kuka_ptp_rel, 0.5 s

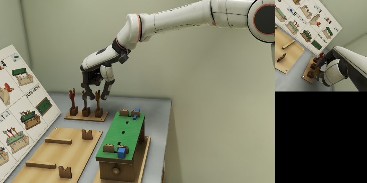R joints 26 21 86 13 41 -57, 725 -249 93, 9 -14 -99, 99 7 8, 6, tips 21 46 177, 31 85 178, 1 62 106, -15 57 94, -31 55 85. Torso joints 316. Base. Camera 301 630 534, 27 -87 -41, -96 -29 -1

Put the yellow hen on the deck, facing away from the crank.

GRIP(0.0)
SET_thumb({thumb_x 0.0, thumb_y 10.2, thumb_z 0.1})
SET_index({index_x -1.0, index_y -6.4, index_z 0.0})
